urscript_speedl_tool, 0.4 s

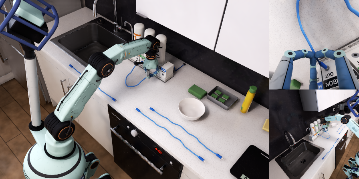R 94 1114 1233, 0 100 0, 37 0 93, 1, tips 0 -8 132, 9 6 133, -7 0 131. Base. Camera 2080, 0 71 71, 100 0 0

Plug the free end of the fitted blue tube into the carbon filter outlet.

speedl(in_tool([0.002, -0.007, -0.002, 0.00, 0.00, 0.00]), a=5)
rq_move(255)
set_thumb([0.000, 0.000, 0.000])
set_index([0.000, 0.000, 0.000])
set_middle([0.000, 0.000, 0.000])
set_base([0.000, 0.000, 0.000])
